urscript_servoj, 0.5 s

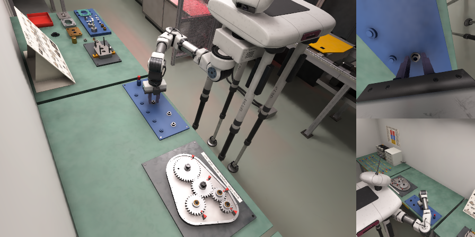R joints 82 92 -81 135 -82 95 -24, 566 -88 16, 0 0 -100, -97 23 0, 29. Torso joints 574. Base. Camera 1021 680 832, -45 -53 -72, -84 53 13
servoj([1.4390, 1.6050, -1.4147, 2.3495, -1.4341, 1.6601, -0.4246])
rq_move(187)
set_torso([0.574])
set_base([0.000, 0.000, 0.0000])

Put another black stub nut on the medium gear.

rq_move(254)
